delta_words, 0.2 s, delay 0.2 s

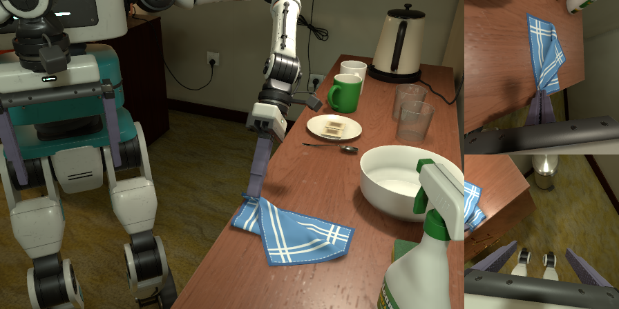R -253 348 550, 0 100 0, -93 0 -37, 128. L 44 489 675, -23 77 -60, -27 -64 -72, 2. Camera 1315, 0 51 86, 100 0 0

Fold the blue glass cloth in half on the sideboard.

R right 0 L right 0 ccw 1 open 20
